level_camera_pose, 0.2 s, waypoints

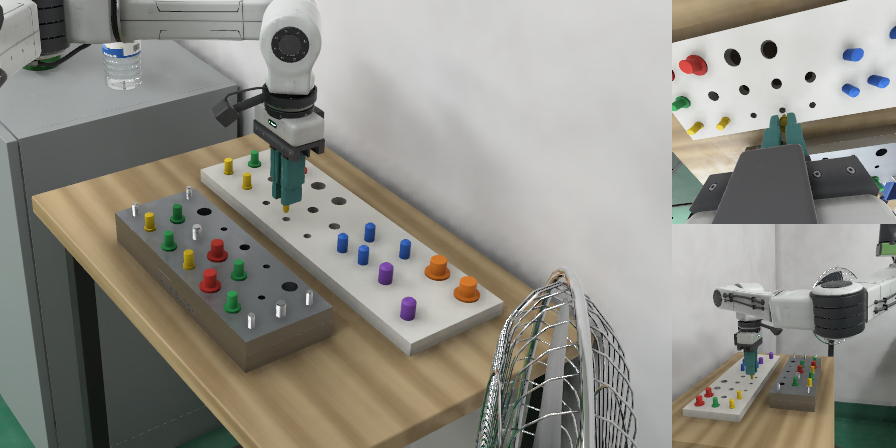R -30 694 1171, 0 100 0, 59 0 -80, 11. Base. Camera 1560, 3 54 84, 100 -5 0
R493673543500600500559500420011 B500500500

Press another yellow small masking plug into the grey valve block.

R492667536500600500559500419000
